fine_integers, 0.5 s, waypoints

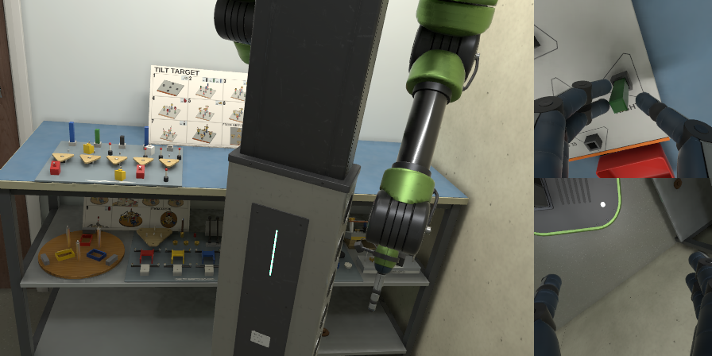R 129 -221 758, 21 0 -98, 98 0 21, 126, tips 0 -75 146, 12 74 147, -12 74 147. L 710 92 922, -2 5 -100, 2 -100 -5, 25, tips 0 22 145, 12 -20 146, -12 -21 146. Base. Camera -948 -214 1509, 86 28 -42, 36 -93 12
12892,-22092,75784,21092,21160,2193,12610,0,-7486,14558,1152,7370,14671,-1152,7370,14671,71029,9181,92154,-30892,-363,228,2526,0,2182,14489,1151,-2011,14607,-1151,-2097,14635,0,0,0

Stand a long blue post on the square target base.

12906,-22105,75774,21097,21165,2180,12610,0,-7483,14560,1152,7360,14675,-1151,7360,14675,71030,9180,95057,-30892,-363,221,2592,0,2219,14580,1151,-2102,14644,-1152,-2146,14634,-17,-1,0
